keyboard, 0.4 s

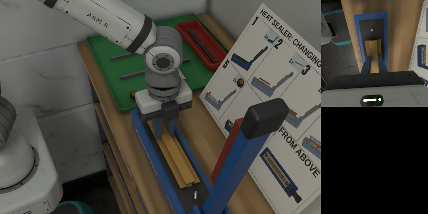R 1 629 559, 0 100 0, 93 0 37, 20. Base. Camera 717, -1 70 71, 100 1 0

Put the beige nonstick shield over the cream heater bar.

> f5 x20
